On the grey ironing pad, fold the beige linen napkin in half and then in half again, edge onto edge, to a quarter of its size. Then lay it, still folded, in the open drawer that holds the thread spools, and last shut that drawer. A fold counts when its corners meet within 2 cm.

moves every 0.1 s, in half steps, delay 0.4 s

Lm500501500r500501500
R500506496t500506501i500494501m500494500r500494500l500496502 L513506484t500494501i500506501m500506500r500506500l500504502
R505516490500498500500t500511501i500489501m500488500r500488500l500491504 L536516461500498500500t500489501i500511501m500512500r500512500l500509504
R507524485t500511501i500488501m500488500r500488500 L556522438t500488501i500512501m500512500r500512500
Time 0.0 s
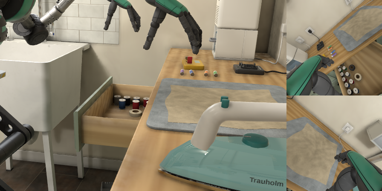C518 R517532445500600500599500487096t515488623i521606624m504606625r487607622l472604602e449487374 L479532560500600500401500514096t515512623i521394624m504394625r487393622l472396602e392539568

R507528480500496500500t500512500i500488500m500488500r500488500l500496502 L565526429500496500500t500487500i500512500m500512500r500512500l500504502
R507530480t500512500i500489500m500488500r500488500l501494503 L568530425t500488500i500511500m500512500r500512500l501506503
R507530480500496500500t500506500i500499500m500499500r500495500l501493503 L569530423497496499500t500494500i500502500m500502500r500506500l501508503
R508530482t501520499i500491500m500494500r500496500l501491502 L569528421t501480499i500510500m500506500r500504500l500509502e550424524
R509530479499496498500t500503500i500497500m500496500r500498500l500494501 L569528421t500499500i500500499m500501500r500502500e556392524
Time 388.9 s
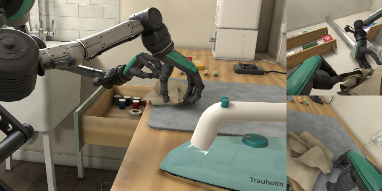C518 R524565452499600500595501532044t515516624i516572624m504578625r487578622l472580610e445532382 L514561499580523444482597515000t523458625i517448626m505456622r487453621l472451609e394557551

hold
hold
hold
hold
hold
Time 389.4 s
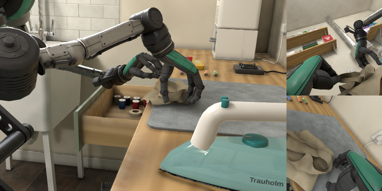C518 R524565452499600500595501531047t515516624i520577625m504578625r487578622l472580610e445531382 L514561499580523444482597515000t523458625i517448626m505456622r487453621l472451609e394557551

hold
R495478493504494488500t500498500i500502500m500503500r500503500l500503500e495496470
R491458488508488476500t500492500i500508500m500508500r500508500l500508500e488492440
R486450486510484470500t500487500i500513500m500513500r500513500l500512498e481496432
R483456489512484470500t500485500i500515500m500515500r500515500l500512497
R481470501515486471500l500508497
R480486514517486470500
R476494522517486470500t500498500
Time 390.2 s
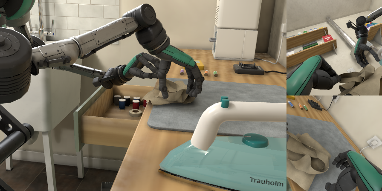C518 R524560451510599504593490536057t515511624i521583625m504583625r487584622l472587610e444531376 L514561499580523444482597515000t523458625i517448626m505456622r487453621l472451609e394557551

R477496524517486470500l500501500
R477498524518486470500
R477500524518486470500e454558498
R476502526517486472500e433596532
R479510525516488475500e417614563
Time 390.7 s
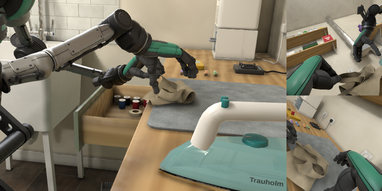C518 R519554453532593518582463543083t515498624i521596625m504596625r487597622l472596606e436535365 L514561499580523444482597515000t523458625i517448626m505456622r487453621l472451609e394557551

R493526522510492481500e433588566
R506540521e458554559
R510542522501500497500e477530547
R508534516e486520535
R505518509e493510520
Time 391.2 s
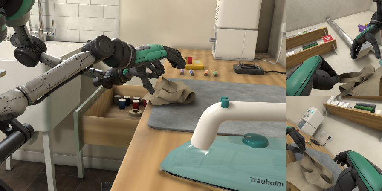C518 R514554461552577539562436544083t515498624i521596625m504596625r487597622l472597606e422554368 L514561498580523444482597515000t523458625i517448626m505456622r487453621l472451609e394557551

R501506504
hold
hold
hold
R500502500
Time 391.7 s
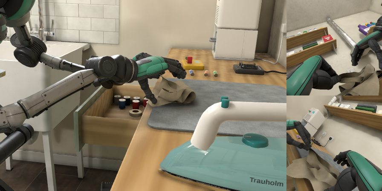C518 R516561465553575540560434544083t515498624i521596625m504596625r487597622l472597606e416562379 L514561498580523444482597515000t523458625i517448626m505456622r487453621l472451609e394557551

R500506500
R500510500
R500510500
hold
R503506501t501497500
hold
R502506506
R502506512t501496499
R504506516
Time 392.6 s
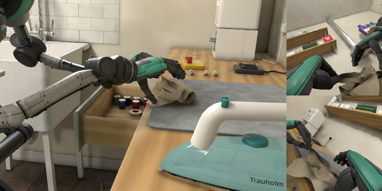C518 R516561465553575539561434544081t515500625i521596625m504596625r487597622l472597606e416562379 L514561498580523444482597515000t523458625i517448626m505456622r487453621l472451609e394557551

R503504518
R502504516t503497500
R502504516
Rt504498500
R502506506
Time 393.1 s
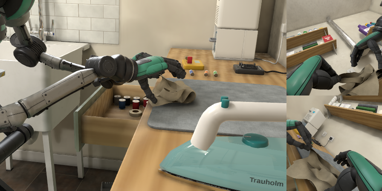C518 R516561466553575539561434544083t513498624i521596625m504596625r487597622l472597606e416563381 L514561498580523444482597515000t523458625i517448626m505456622r487453621l472451609e394557551

Rt505499500
hold
Rt505499500
hold
hold
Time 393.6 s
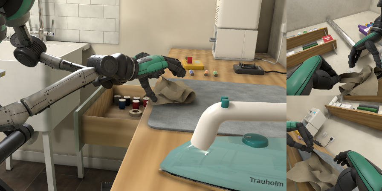C518 R516561469553575539560434544084t513497624i521596625m504596625r487597622l472597606e415564386 L514561498580523444482597515000t523458625i517448626m505456622r487453621l472451609e394557551

hold
Rt504498500
hold
R501502502
R497486499500498500500
R493468498502496499500e517484472
R486460509502492499500t500499500e529476463
R481464524502488499500t497501500e535470468
R479476540500486500500e537470478
R478488551500484500500e539466483
R482506556500486500500t499501500e535472496
